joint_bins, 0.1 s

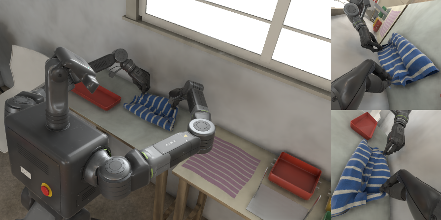R joints 99 22 -94 61 110 -47 -41, 673 -43 833, 16 2 -99, 34 94 7, 0, tips 17 57 121, 26 50 126, 5 50 120, -10 43 56, -22 42 51. L joints 81 29 -56 59 95 -70 -73, 677 159 835, 30 -6 -95, -5 100 -8, 0, tips 17 -43 124, 26 -52 126, 5 -47 125, -11 -43 56, -22 -42 51. Torso joints 179. Base. Camera -319 -608 1757, 65 41 -64, 58 -81 7

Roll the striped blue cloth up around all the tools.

125 127 131 124 130 125 118 0 128 128 128 128 128 128 128 128 128 128 128 128 128 128 128 128 127 128 125 128 127 127 1 128 128 128 128 128 128 128 128 128 128 128 128 128 128 128 128 128 128 128
